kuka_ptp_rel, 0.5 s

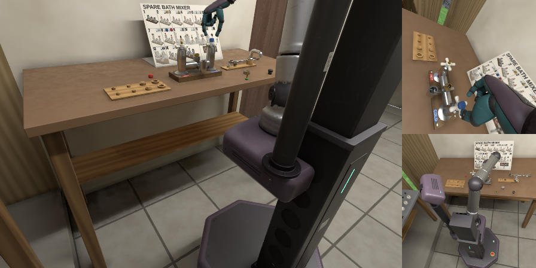R joints 34 17 16 80 30 69 -71, 546 -70 1017, 0 0 -100, 70 71 0, 20, tips 15 23 124, 15 70 126, 7 44 71, -10 41 62, -22 39 56. Torso joints 512. Base. Camera -276 549 1151, 69 -50 -53, -56 -83 5

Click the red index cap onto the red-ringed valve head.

PTP_REL {A1 -12.42, A2 2.66, A3 4.21, A4 -2.81, A5 -5.29, A6 -4.76, A7 9.48}
GRIP(19.4)
SET_middle({middle_x 0.0, middle_y -0.6, middle_z 1.0})
SET_ring({ring_x 0.1, ring_y -0.5, ring_z 1.2})
SET_little({little_x 0.3, little_y -0.3, little_z 2.8})
